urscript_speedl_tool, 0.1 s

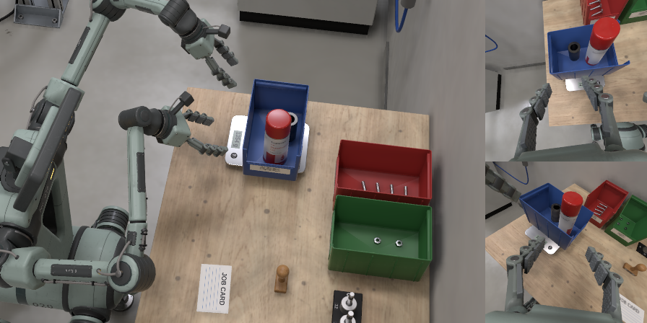R -37 1537 1108, 71 65 28, 37 0 -93, 84. L 0 1518 1300, 55 84 -3, -5 0 -100, 64. Camera 1747, 2 83 56, 100 -2 0

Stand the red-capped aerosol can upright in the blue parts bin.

speedl(in_tool([0.000, -0.001, -0.005, 0.00, 0.00, 0.00]), a=5) # right
rq_move(70) # right
speedl(in_tool([0.000, 0.000, 0.000, 0.00, 0.00, 0.00]), a=5) # left
rq_move(114) # left
